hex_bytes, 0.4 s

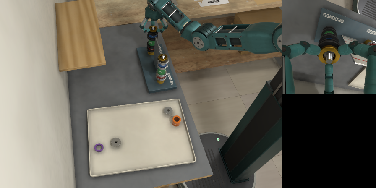R 77 929 1028, 0 100 0, 1 0 -100, 40, tips 0 -28 136, 25 14 136, -25 14 136. Base. Camera 1124, 1 83 56, 100 -2 0

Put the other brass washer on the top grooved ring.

7E78D461E8067FB76AA6C8007B482E8438308377BD830837800800800
